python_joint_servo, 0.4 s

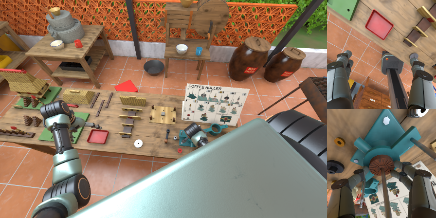R joints -21 8 95 -13 -67 -5, 316 -355 839, 14 -32 -94, 97 23 7, 52, tips 0 -38 146, 12 34 146, -12 28 144. L joints 24 0 79 0 -103 90, 544 237 1011, 0 0 -100, 0 -100 0, 126, tips 0 75 145, 12 -74 147, -12 -74 147. Torso joints 933. Base. Head -26 57. Camera 114 -31 1680, 48 -23 -84, -44 -90 0
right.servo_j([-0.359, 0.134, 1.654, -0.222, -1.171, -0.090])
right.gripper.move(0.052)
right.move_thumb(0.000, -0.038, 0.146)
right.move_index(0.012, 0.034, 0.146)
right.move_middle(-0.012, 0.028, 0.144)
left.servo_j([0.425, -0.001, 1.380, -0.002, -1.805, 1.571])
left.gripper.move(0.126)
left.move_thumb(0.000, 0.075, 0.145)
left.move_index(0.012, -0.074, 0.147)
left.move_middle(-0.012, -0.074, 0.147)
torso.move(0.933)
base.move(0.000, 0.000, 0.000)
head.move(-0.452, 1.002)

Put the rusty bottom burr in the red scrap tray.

right.servo_j([-0.365, 0.137, 1.695, -0.217, -1.202, -0.100])
right.gripper.move(0.030)
right.move_thumb(0.000, 0.001, 0.131)
right.move_index(0.012, 0.007, 0.139)
right.move_middle(-0.012, 0.008, 0.139)
left.servo_j([0.425, 0.000, 1.379, -0.001, -1.805, 1.571])
